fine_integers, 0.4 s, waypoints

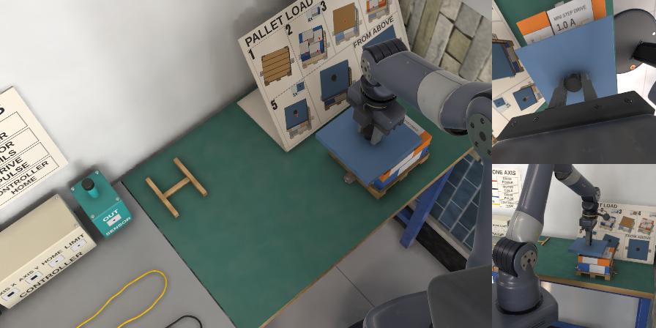R 495 91 140, 0 0 -100, -86 -51 0, 29. Camera -82 361 1108, 49 -1 -87, -14 -99 -7
49485,9146,13963,-27275,15562,5,2875

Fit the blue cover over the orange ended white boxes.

51240,5226,13421,-27301,15587,-57,1954
